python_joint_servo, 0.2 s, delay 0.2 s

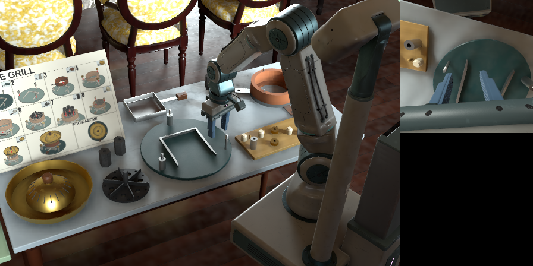R joints -33 14 -36 130 13 39 -12, 424 6 121, 0 0 -100, 0 100 0, 46. Torso joints 481. Base. Camera -508 1067 1259, 53 -56 -63, -71 -71 3
arm.servo_j([-0.577, 0.252, -0.622, 2.262, 0.234, 0.684, -0.212])
arm.gripper.move(0.046)
torso.move(0.481)
base.move(0.000, 0.000, 0.000)

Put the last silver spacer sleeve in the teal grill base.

arm.servo_j([-0.402, 0.181, -0.687, 2.352, 0.190, 0.655, -0.428])
